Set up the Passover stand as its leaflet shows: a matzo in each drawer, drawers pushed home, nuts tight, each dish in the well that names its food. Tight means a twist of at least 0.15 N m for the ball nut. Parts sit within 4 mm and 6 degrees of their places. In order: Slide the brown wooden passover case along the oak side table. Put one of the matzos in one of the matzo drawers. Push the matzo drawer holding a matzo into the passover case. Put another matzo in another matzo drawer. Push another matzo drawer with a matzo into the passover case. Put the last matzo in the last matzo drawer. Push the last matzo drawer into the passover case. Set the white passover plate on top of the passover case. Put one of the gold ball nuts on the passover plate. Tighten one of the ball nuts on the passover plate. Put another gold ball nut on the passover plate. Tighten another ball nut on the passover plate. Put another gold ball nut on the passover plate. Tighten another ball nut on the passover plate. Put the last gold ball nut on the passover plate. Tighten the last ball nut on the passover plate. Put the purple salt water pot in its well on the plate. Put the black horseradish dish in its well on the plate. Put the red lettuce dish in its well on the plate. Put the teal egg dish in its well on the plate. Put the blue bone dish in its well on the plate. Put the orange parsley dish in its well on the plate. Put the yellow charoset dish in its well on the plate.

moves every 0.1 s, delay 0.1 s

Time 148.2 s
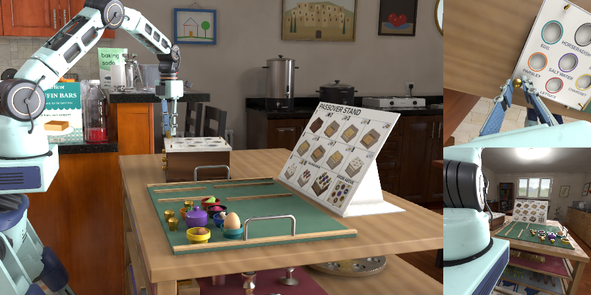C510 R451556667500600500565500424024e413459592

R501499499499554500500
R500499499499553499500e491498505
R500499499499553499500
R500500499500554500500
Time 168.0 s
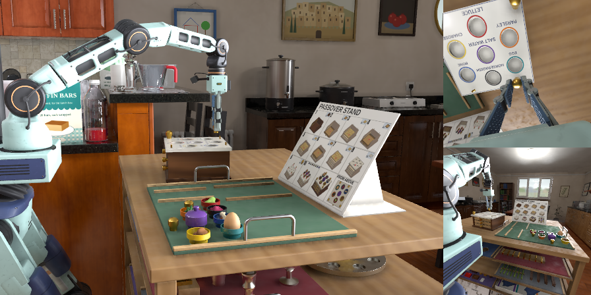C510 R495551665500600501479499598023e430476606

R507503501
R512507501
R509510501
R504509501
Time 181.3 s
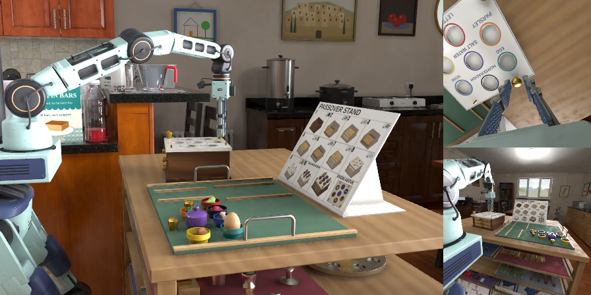C510 R499556666500600501503499600033e432483609

R500500500
R500500500500500500500
R500500500
R500500500500500500467
hold
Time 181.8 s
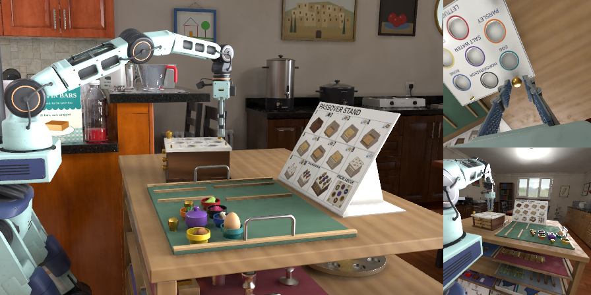C510 R499556666500600501502499600032e432483609

hold
hold
R500500500500504500500
R500500500500522500500
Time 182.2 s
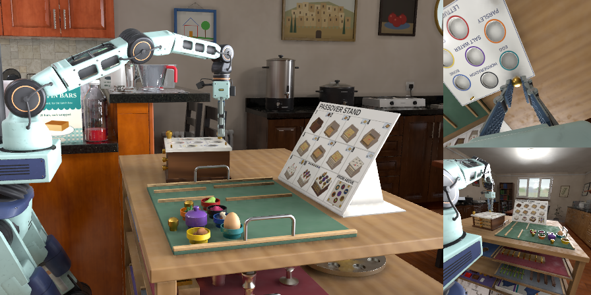C510 R499556666500600501504499600023e432483609

R500500500500542500500
R500500500500551500500
R500500501500553500500
R500500502500553500500
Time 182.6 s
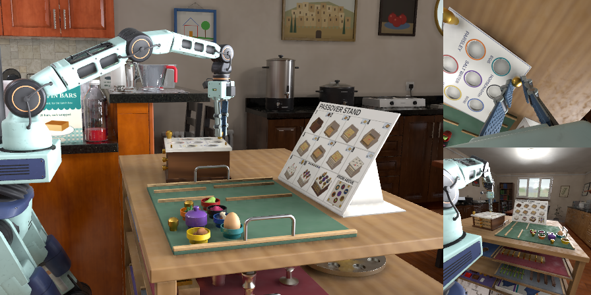C510 R499556665500600501560499580023e431482610

R501500502500552500500
R501500502500553500500
R502499503500553500500
R502499503500553499500
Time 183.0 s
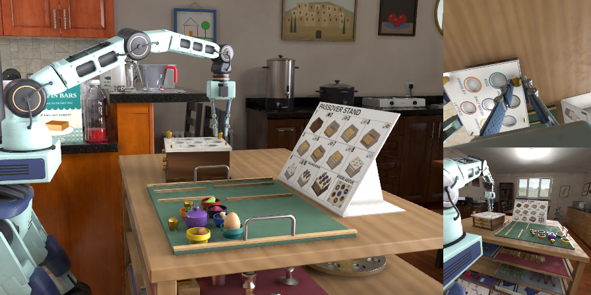C510 R499556665500600500599500513023e430481612

R503500503500552499500
R504500503501553499500
R504500503500553499500
R505500503500553498500
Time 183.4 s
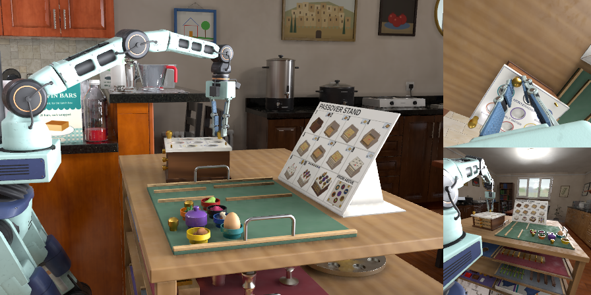C510 R498556665499600499579500439023e428481614

R505500502500553498500
R505500501500552498500
R505500501500553498500
R505500500500553498500
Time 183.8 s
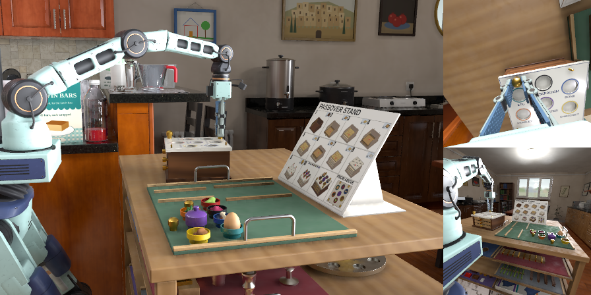C510 R498556666499600499502499400023e426481616

R505500500500553499500
R505499499500552499500
R505499499499553499500
R504499498499553499500
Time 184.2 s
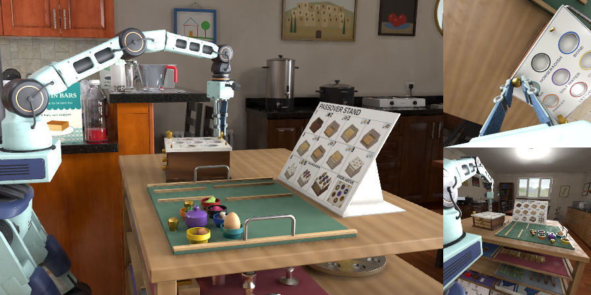C510 R498556666498600500430499429023e425481618

R504499498499553499500
R504499497499553499500
R503499497499553499500
R503499497499553500500
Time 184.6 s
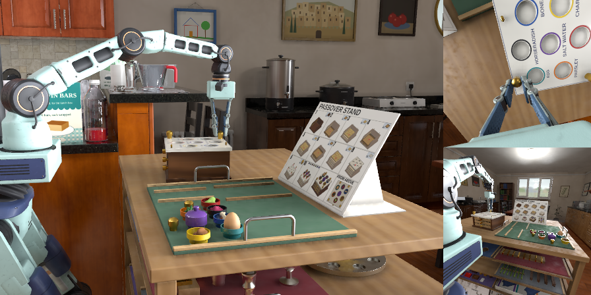C510 R498556666498600501400498491023e424481620

R502499497499549500500
R502499497499530500500
R501499497499507500515
R501499497499479500510
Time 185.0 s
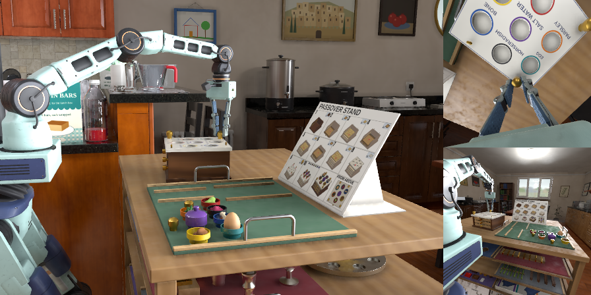C510 R499556666499600502411498545023e423482621

R501499498499456499500
R500500500500447499500
R500499501500445500500
R500499500500445500500
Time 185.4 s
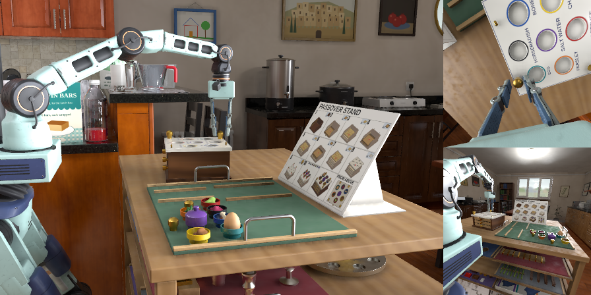C510 R499556666499600500401499483033e424481620

R500501500500446500500
R500500500500446500500
R500500500500446500500
R500500500500446500500
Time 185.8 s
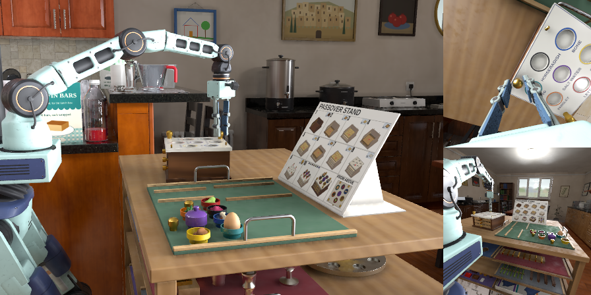C510 R499556666499600500454499411033e426481617

R500500499500446500500
R500500500500445500500
R499500500500446500500
R499500500500445500500
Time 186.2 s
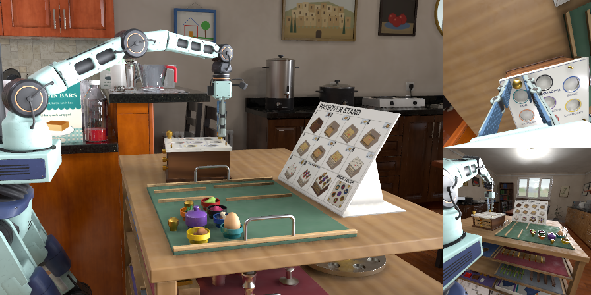C510 R499556666500600499524499403033e427481616

R500500500500446500500
R500500500500446500500
R500500500500446500500
R500500500500445500500
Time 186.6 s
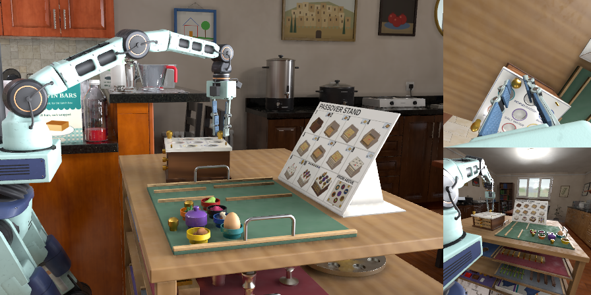C510 R499556665501600500592499460033e429481613

R500501500500445500500
R500501500500445500500
R500500500500446500500
R501500500500445500500
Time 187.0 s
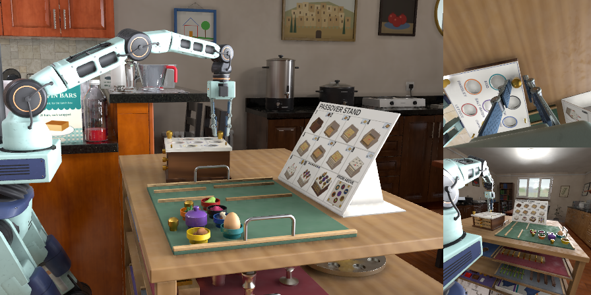C510 R499556665501600500591499541033e430482611

R500500500501446500500
R499500500501446500500
R500500500500446500500
R501500501500446499500
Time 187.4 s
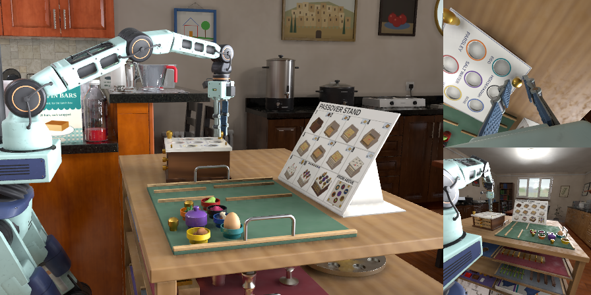C510 R499556665500600501542499591033e431482610

R500500501500449500500
R499500499500469500500
R500501499500489500500
R500500500
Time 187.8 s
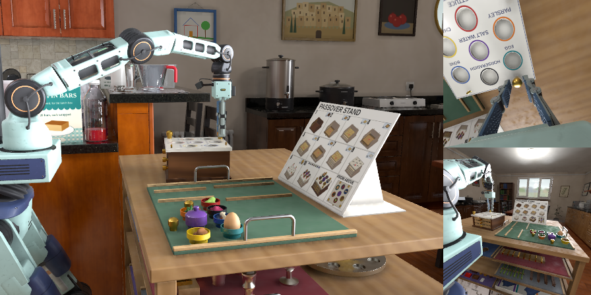C510 R499556665500600501484499599033e432482608

hold
R500500501500501500467
R500500500
R500500500500500500500
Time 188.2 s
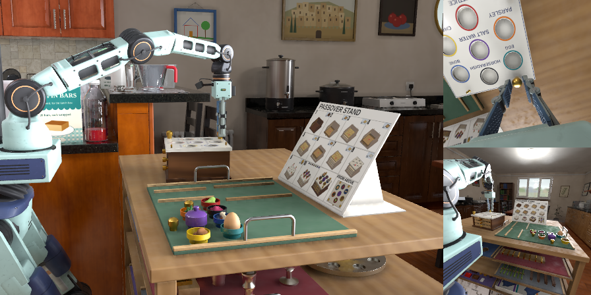C510 R499556666500600501485499599025e432483608

hold
R500500499500504500500
R500500499500523500500
R500500499500542500500
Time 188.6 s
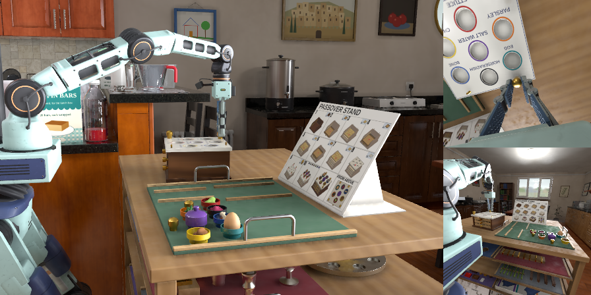C510 R499556666500600501491499600023e432482608

R500500500500552500500
R500500500500554500500
R500500500500554500500
R501500501500553500500
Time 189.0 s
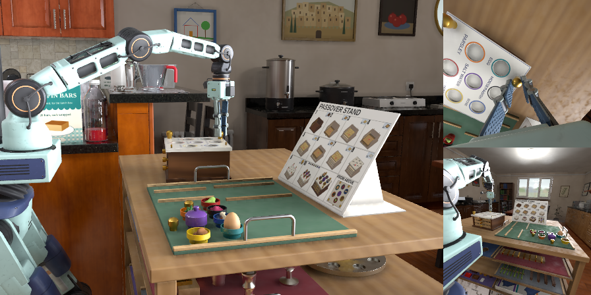C510 R499556665501600501563499578023e431481610

R501500501500554500500
R501500502500554500500
R501500502500555500500
R502500502500554500500
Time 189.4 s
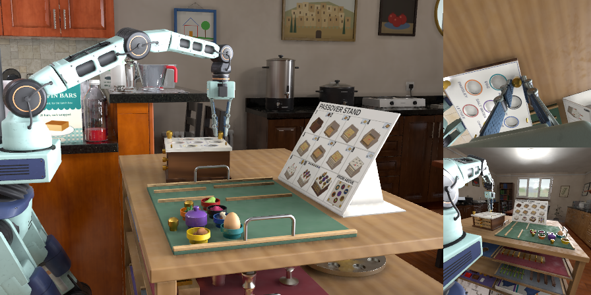C510 R499556665501600500600499508023e429481612

R502500502500554500500
R503500502500555500500
R503500502500554499500
R503500502500554499500
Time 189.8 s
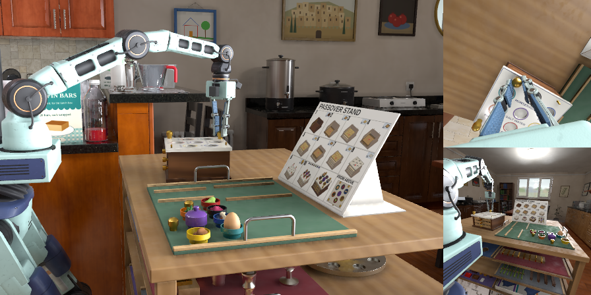C510 R498556665499600499574500432023e428481614

R504499501500554499500
R504499501500554499500
R504499500500554499500
R504499500500554498500
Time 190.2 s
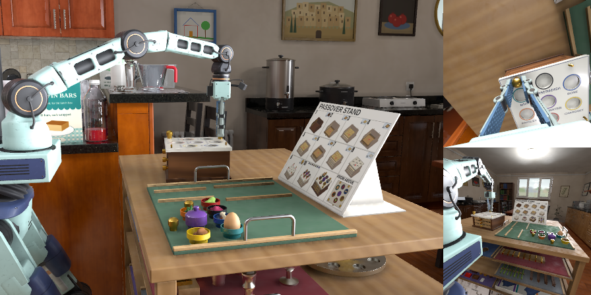C510 R498556666498600499502499400023e427481616

R504499500500554498500
R504499499500553499500
R503499499500549499500
R502499500500544499500
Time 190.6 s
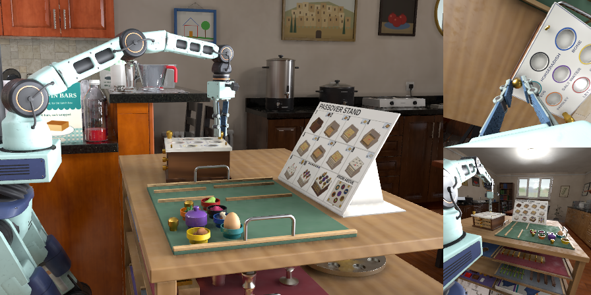C510 R499556665498600500431499428024e426481618

R501499501500541499500
R500498503500539500500
R501498504500540500500
R502498503500538499500
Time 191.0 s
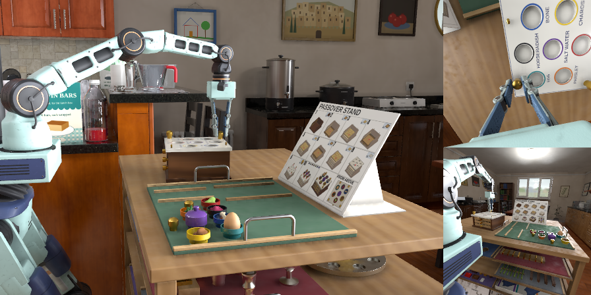C510 R499556665498600500401498488024e424482620

R502498501500523499500
R502499500501509499500
hold
hold
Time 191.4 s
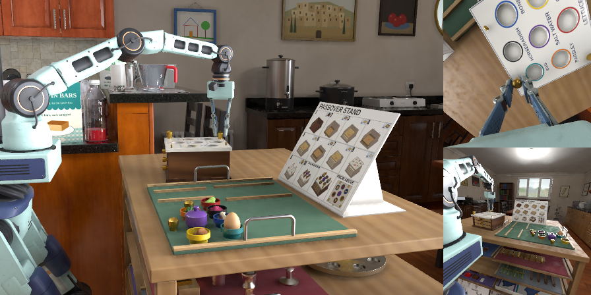C510 R499556666498600501400498509023e424481621

R502498500500500500514
R502498500500500500513
hold
hold
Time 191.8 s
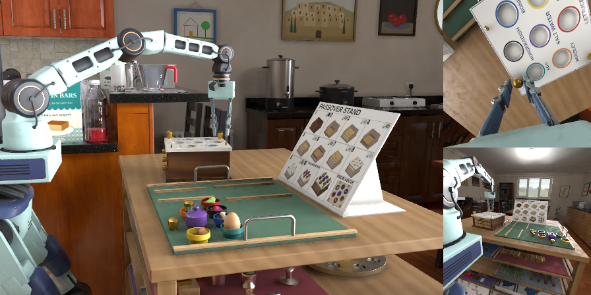C510 R499556666498600501400498510035e424482621

R500499500
R499490498500499500500
R498481492500496500500
R495483473500489500500
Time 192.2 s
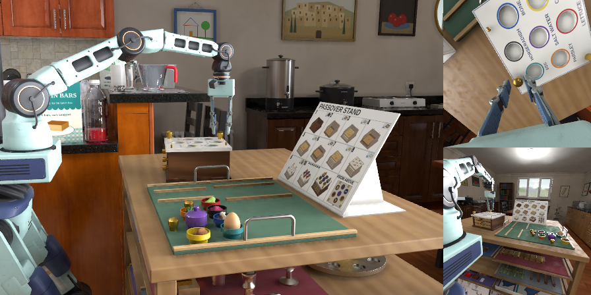C510 R499553665499600501400499508036e424481620

R492492453500482500500e481457482
R489496443500478500500e479455476
R488497442500477500500
R488499441499476500500
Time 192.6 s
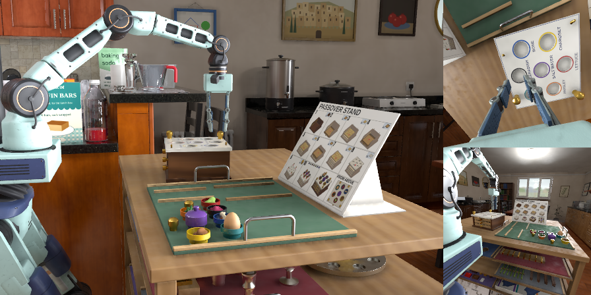C510 R495549645499600501402499481036e417465612

R488499442499476500500
R487500443499476501500
R488501441499477501500
R489501440500477500500
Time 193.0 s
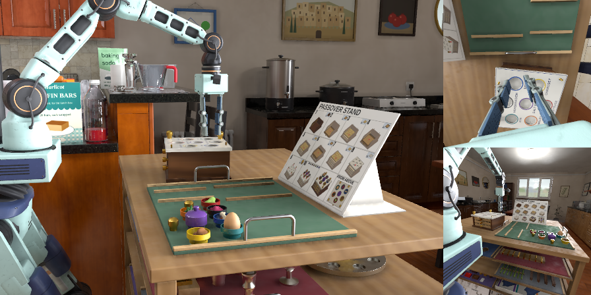C510 R490549619499600500415499447036e411452599

R490501441500476500500
R490501441499476501500
R491501441499476501503
R490499440499476500500
